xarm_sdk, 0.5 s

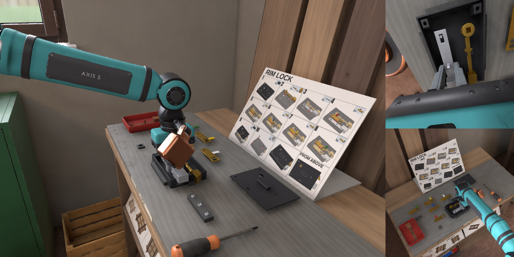R 689 -59 53, 0 0 -100, 100 4 0, 22. Camera 464 -708 478, 37 84 -41, 92 -40 0
arm.set_servo_cartesian([688.8, -59.4, 52.6, 180.0, 0.1, 92.2])
arm.set_gripper_position(167)

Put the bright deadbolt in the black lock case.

arm.set_servo_cartesian([688.4, -60.1, 49.3, 180.0, 0.1, 92.1])
arm.set_gripper_position(0)
